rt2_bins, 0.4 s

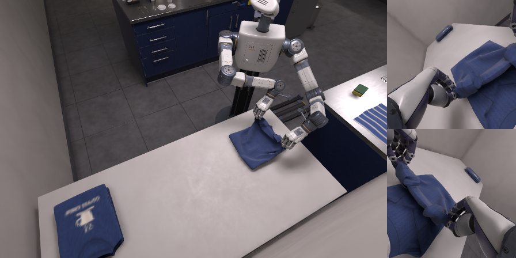R 479 95 129, 12 -7 -99, 85 -50 13, 1, tips 16 43 122, 21 59 125, 5 59 124, -12 56 122, -28 58 109. L 653 246 130, 9 -11 -99, -61 78 -14, 0, tips 16 -42 123, 21 -56 125, 4 -55 125, -13 -50 122, -28 -53 109. Base. Camera 1416 -128 1183, -57 -14 -81, -23 97 0

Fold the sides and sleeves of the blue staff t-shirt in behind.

0 118 136 99 123 120 128 255 128 128 128 128 128 128 128 128 128 128 128 128 128 128 128 116 136 99 121 122 128 255 128 128 128 128 128 128 128 128 128 128 128 128 128 128 128 128 128 128
